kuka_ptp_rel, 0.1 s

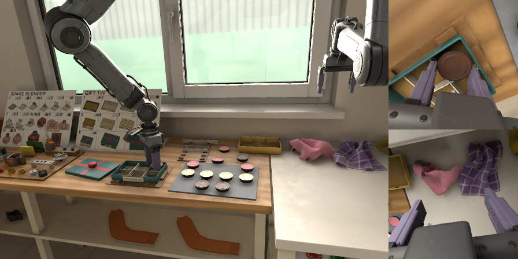R joints -17 1 0 123 8 -96 -8, 361 -262 274, 17 0 -98, 0 -100 0, 94. L joints -33 46 -18 93 -31 -39 20, 142 388 43, 0 0 -100, -70 -71 0, 50. Torso joints 759. Base. Camera -700 4 488, 91 24 -33, 23 -97 -6

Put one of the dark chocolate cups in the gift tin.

L: GRIP(47.4)
